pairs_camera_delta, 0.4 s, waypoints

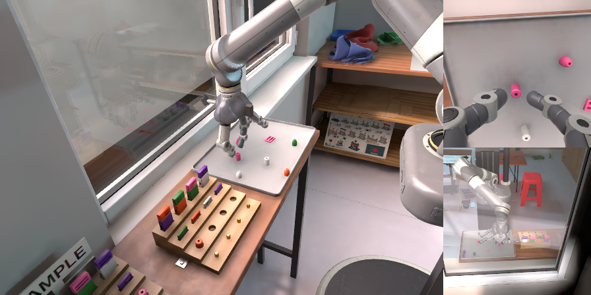R 44 -6 888, 11 80 59, 58 -54 61, 25, tips 0 -25 176, 30 125 157, 0 23 178, -30 124 157. Camera 552, -8 -82 -56

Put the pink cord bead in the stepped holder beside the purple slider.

position x=+5 y=+6 z=+1 rotation rx=+0.2 ry=-0.1 rz=+0.1 grip=+1 thumb thumb_x=+0 thumb_y=+1 thumb_z=+0 index index_x=+0 index_y=+0 index_z=+0 middle middle_x=+0 middle_y=+0 middle_z=+0 ring ring_x=+0 ring_y=-1 ring_z=+0
